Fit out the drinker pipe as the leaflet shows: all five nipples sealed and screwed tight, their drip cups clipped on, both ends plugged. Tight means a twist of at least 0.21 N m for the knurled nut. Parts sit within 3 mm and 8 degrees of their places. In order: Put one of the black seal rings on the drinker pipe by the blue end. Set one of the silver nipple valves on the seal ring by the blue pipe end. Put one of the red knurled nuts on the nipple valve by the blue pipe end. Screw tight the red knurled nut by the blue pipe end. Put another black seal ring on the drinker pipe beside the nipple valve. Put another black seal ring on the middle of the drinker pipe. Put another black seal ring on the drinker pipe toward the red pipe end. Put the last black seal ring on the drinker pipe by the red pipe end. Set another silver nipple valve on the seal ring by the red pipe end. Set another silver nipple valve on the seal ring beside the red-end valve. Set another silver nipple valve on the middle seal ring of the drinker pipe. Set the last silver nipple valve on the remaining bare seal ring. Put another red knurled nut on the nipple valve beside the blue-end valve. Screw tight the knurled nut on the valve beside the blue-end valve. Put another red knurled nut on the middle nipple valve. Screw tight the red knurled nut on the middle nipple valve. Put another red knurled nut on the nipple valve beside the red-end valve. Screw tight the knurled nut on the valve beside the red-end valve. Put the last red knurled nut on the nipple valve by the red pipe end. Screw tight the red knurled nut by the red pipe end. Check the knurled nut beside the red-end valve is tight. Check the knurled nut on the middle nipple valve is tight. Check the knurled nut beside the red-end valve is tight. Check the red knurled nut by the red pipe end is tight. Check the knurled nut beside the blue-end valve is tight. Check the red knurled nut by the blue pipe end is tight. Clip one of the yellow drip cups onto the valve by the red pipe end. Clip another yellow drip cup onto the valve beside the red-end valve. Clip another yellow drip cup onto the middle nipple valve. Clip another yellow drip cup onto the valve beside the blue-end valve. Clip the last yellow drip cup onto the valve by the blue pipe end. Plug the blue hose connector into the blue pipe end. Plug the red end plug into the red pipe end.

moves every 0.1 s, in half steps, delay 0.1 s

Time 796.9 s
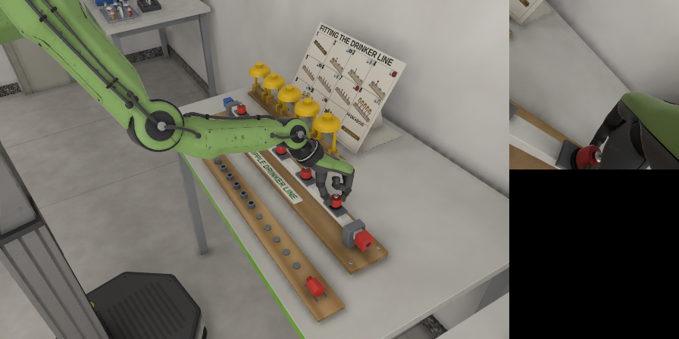C539 R543672426507596475596501528012t514528624i515564625m507545562r490542556e453599403

R501498497516528504500
R501498497515528502500
R502498499515528502500t503516495r500501500
R502498499517528501500
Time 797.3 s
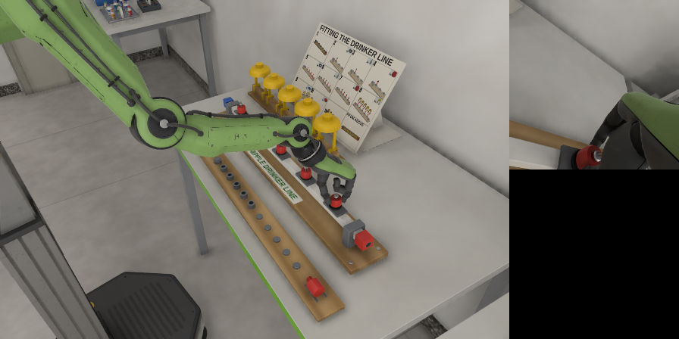C539 R543672426501599485600500509012t514528624i515564625m507545562r490543556e455598403

R499498498516528499500
R499496498516526499500
R499498498518526499500
R499498498518528497500
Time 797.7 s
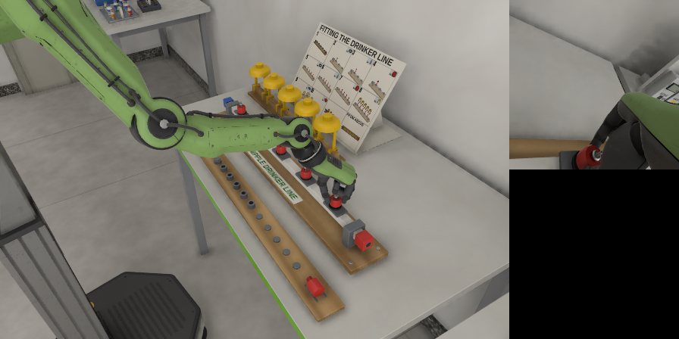C539 R543672426499600497599501490012t514528624i515564625m507545562r490543556e455598403

R499496498520526496500
R499498498520526496500
R499498498519524494500t504517495i502486496
R499498498521522494500
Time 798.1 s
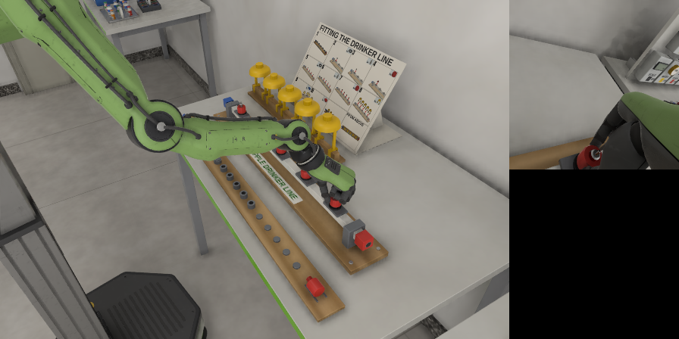C539 R543672426502599510596501471012t514528624i515564625m507545562r490543556e454598401

R499500498522522491500
R497500497524520490500
R497500497526518488500
R499500496524514489500
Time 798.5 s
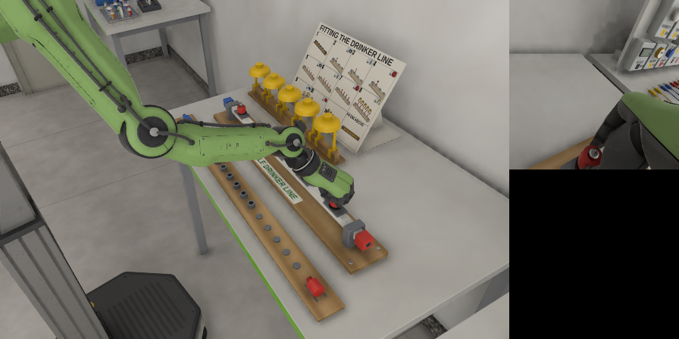C539 R543672426511596525590500457012t514528624i515564625m507545562r490543556e451599398

R497500499522510489500
R497498499514506491500
R500498500507502496500
hold
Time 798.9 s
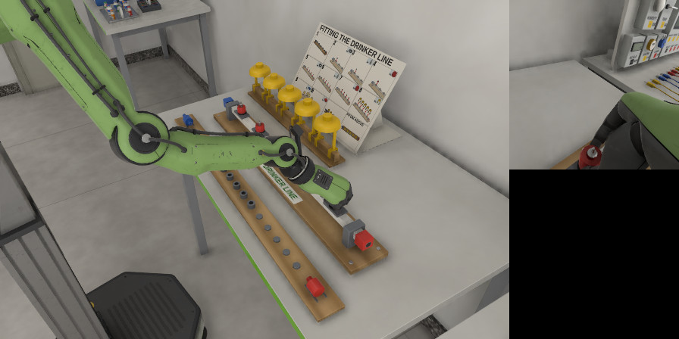C539 R543672425520591536588500452012t514528624i515564625m507545562r490543556e448600394

Rt505516496
hold
Rt503508498i501493498
Rt499500500i500501500
Rt500499500i500502500
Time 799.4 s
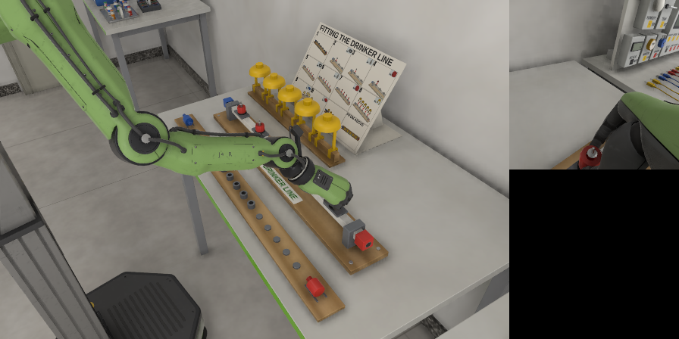C539 R543672425520591536588500452012t514527624i515564625m507545562r490543556e448600394

Rt500498500i500503500
Rt501497500i500504500
Rt501496500i500504500m500499503r500499502
Rt501498500i500503500m500499506r500499505
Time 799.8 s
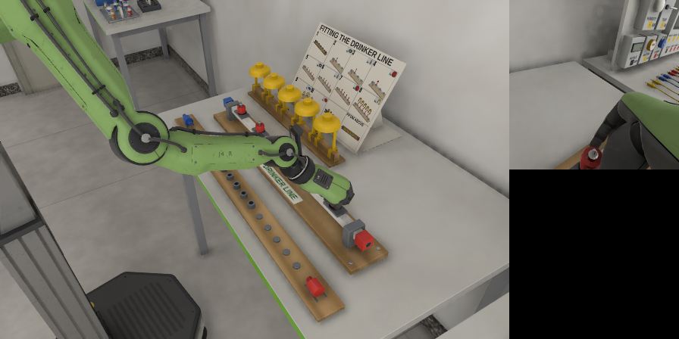C539 R543671426520591536588500452017t513525624i515568625m507545562r490543556e448600394

Rr500499505
R498500501495498504500t501500500m500500506r500499505
R501500502484494509500m500500506r500499505
R502498506476488511500m500500502r500498504
